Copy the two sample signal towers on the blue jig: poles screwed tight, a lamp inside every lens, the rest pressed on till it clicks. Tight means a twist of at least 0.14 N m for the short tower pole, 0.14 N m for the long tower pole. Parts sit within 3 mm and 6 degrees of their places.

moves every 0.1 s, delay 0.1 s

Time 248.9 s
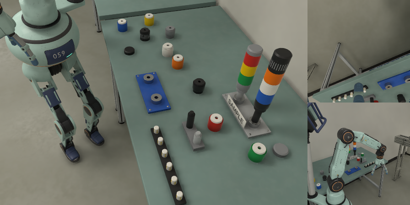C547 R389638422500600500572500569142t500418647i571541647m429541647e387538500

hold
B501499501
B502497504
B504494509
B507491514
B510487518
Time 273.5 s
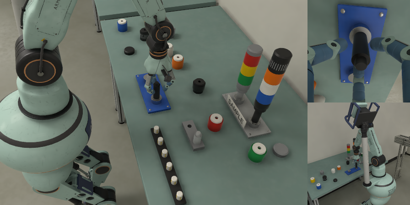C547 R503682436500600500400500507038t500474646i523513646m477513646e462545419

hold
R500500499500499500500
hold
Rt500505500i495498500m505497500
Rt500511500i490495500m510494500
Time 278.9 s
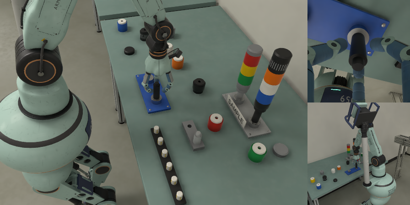C547 R503683436500600500518500402037t500473647i523513646m477513646e462545420

R500500500500449500500
R500500500500449500500
R500500500500449500500
R500500500500453500500
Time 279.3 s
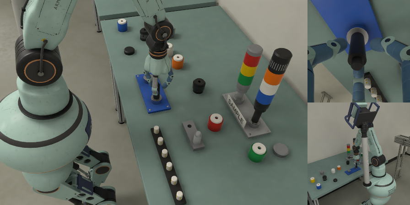C547 R503683436500600500581500442038t500473647i523513646m477513646e462545420

R500500500500470500500
R500500500500489500500
hold
hold
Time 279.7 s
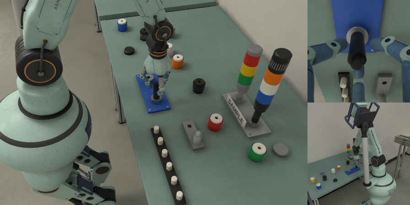C547 R503683436500600500597500475038t500473647i523513646m477513646e462545420

Rt500506500i495497500m504498500
Rt500512500i490494500m510495500
Rt500512500i490494500m510495500
Rt500503500i494497500m509495500
Rt500509495i491495495m508495495
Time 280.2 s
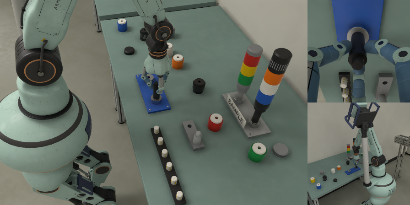C547 R503683436500600500597500475022t500481648i515509647m483510647e462545420

Rt500521487i477487483m523486483
Rt500532478i466480469m534480469
Rm534480470
R501499500500503500500
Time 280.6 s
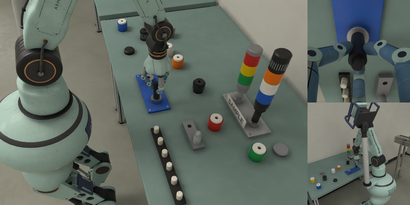C547 R503683436500600500597500475018t500482646i513508645m485509645e462545420

R501499500500516500500t500530480m532479471
R501499500500530500500
R501499499500537500500
R501499499500539499500
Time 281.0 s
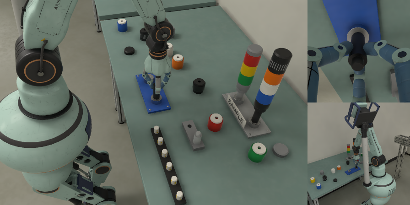C547 R503683436500600500585500447018t500482646i513508645m485510645e462545420

R501499500500539499500
R501498500500538500500
R501498500500538500500
R502499500500539500500
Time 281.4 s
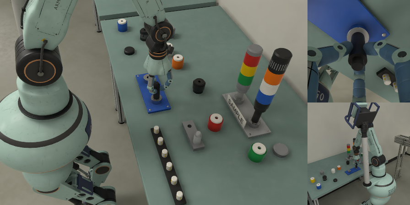C547 R503683436500600500535500406018t500482646i514507645m486510645e462545420

R502499500500539500500
R502499500500539500500m530476471
R502498501500539499500
R502498501500537499500t500529481i465486471m527472472
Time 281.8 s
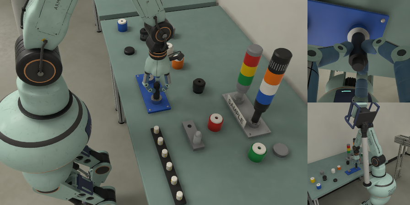C547 R502683436500600500485500401017t500483645i516504645m489513644e462545420

R501498500500529500500
R501498500500519500500t500528482i465490473m525468471
R501498500500514500500i465492474m523466471
R501497500500513500500i464494474m522465471
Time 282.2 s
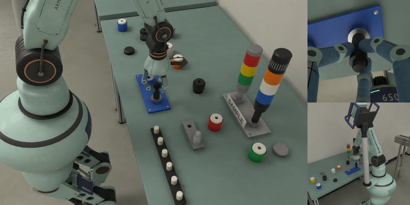C547 R503683436500600500447500415016t500484644i514500643m492517644e462545420

R499500500500496500500t501528482i465495475m521463471
Rt501528482i466497476m521462471
hold
Rt501528482i467498477m522461470
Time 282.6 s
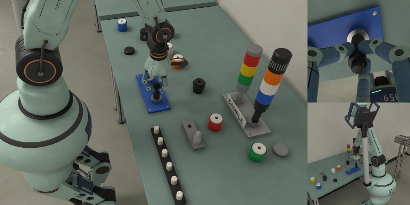C547 R503683435500600501450501413015t500485644i513500643m490517644e463545420

hold
Rt501517491i480495488m520476482
R498499501t500502499i498500499m502497499
Rt500498500i501501500m498501500
R498498501t500496500i503502500m496501500
R499493500500488500500t500492500i507507500m492501500
R500485500499467500500t500490501i509510501m490501501
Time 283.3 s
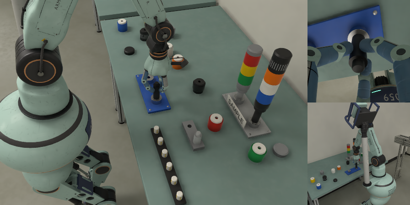C547 R503683436500600501450501413022t500482645i516501644m489519644e462545420

R502476498499451500500t500494501i508511502m490497502
R504469495499446500500t500497501i504507502m494496502
R509470485500445500500m496496501
R518481469500445501500
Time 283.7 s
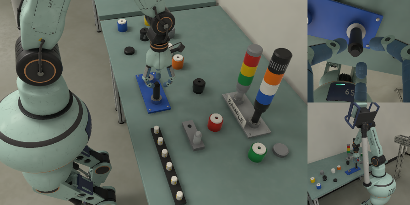C547 R504671434501600500521499402039t500473646i524513646m477516646e452540415

R526492458499445501500
R530498456499445500500m500499500
R531501456499445500500
R531504456499445500500
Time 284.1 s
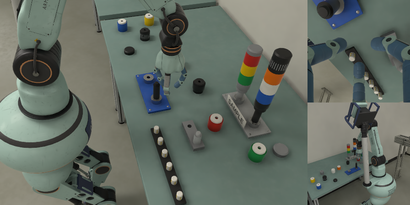C547 R514668419501600500581500441039t500473646i524514646m476514646e455541411

R531508455499444500500
R529512456499445500500
R527515460499446500500
R525516466499445500500
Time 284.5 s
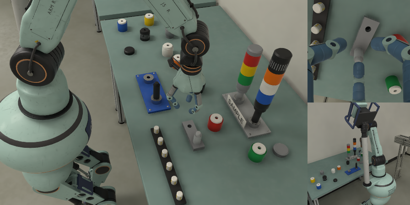C547 R527671400500600500598500520039t500473646i524514646m476514646e466546405

R520516473499444499500
R512515483499445499500
R506511492499456500500
R502505497499478500500
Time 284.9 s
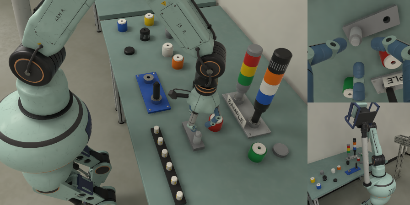C547 R536677388500600500552500586039t500473646i524514646m476514646e476553400

R500501499500494499500
R500500500500499499500
hold
R501505501
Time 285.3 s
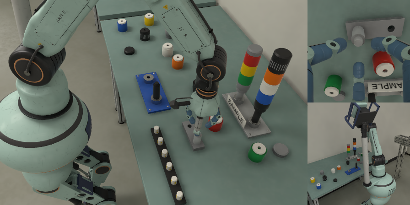C547 R536678387501600500533500594039t500473646i524514646m476514646e476553399

R503514501
R504522500
R502526499
R500525499
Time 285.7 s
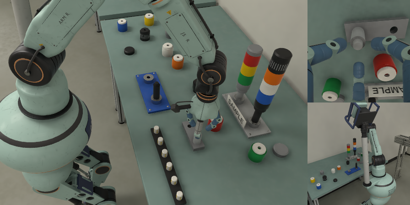C547 R537684387500600500533500594039t500473646i524514646m476514646e480557399

R500519499
R500512500
hold
hold
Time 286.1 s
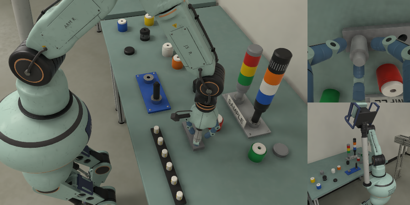C547 R537692387500600500533500594039t500473646i524514646m476514646e485561398

R500500500
hold
Rt500510500i491495500m509495500
Rt500511500i490495500m510494500
Rt500511500i490495500m510494500
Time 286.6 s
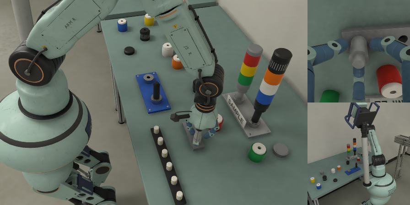C547 R537693387501600500534500594030t500478646i521512647m480512647e485561398

Rt500503498i495497497m505497497
Rt500515492i480488487m518489488
Rt500526483i468481474m529483475
R500495500500494500500t500521488i474484482m524487483
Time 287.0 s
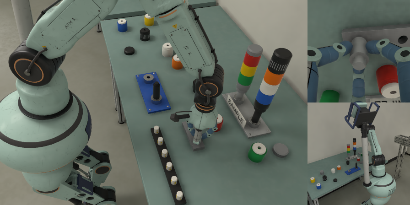C547 R537693387500600500534500594019t500482646i516510646m487507645e485561398

R500484499500481501500
R499476506500471501500m522488485
R494473522500467500500t500522488i473483481m524486483
R490475537500467500500t500524485i470481476m527485479
